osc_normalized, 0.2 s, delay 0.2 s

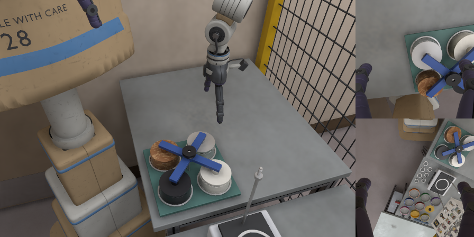R 282 -35 573, 0 0 -100, 0 100 0, 126, tips 0 -74 146, 0 74 147. L 225 374 198, 0 0 -100, 88 -48 0, 126, tips 0 75 146, 0 -74 147. Base. Camera 660 -111 740, -57 45 -69, 63 78 -1

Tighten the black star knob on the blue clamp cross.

[0.000, 0.000, 0.000, 0.000, 0.000, 0.000, -1.00, 0.000, 0.000, 0.000, 0.000, 0.000, 0.000, -0.009, 0.030, 0.006, 0.000, 0.015, 0.061, -1.00, 0.000, 0.000, 0.000, 0.000, 0.000, 0.000, 0.000, 0.000, 0.000]
